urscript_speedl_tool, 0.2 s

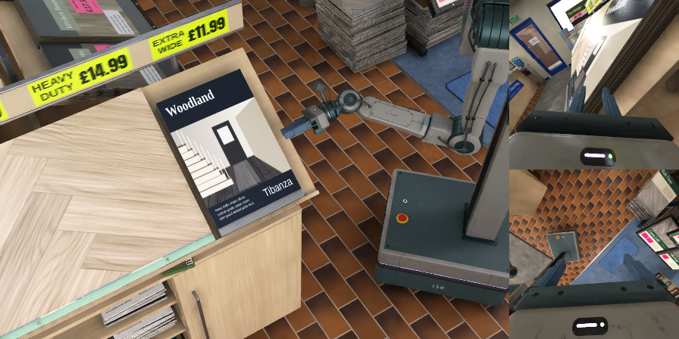R 482 952 2056, 0 100 0, 27 0 96, 110. L 23 1382 1278, -90 22 -36, -20 52 83, 31. Camera 2372, -4 77 64, 100 5 0

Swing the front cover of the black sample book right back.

speedl(in_tool([0.000, 0.000, 0.000, 0.00, 0.00, 0.00]), a=5) # right
rq_move(0) # right
speedl(in_tool([0.000, 0.008, 0.025, 0.00, 0.00, 0.00]), a=5) # left
rq_move(184) # left
